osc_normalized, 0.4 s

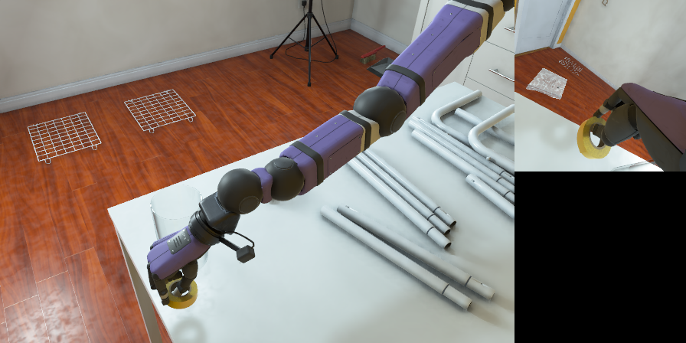R 797 69 857, 16 -2 -99, 98 -13 16, 0, tips 14 38 122, 21 58 122, 6 33 76, -8 28 67, -17 30 58. Camera 914 550 1529, -41 -66 -63, -85 52 0

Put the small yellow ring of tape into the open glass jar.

[0.000, 0.001, 0.219, 0.000, 0.000, 0.000, 1.00, 0.004, -0.063, 0.036, -0.022, 0.084, 0.030, -0.002, -0.005, -0.022, 0.000, -0.001, -0.011, 0.000, 0.000, 0.000]
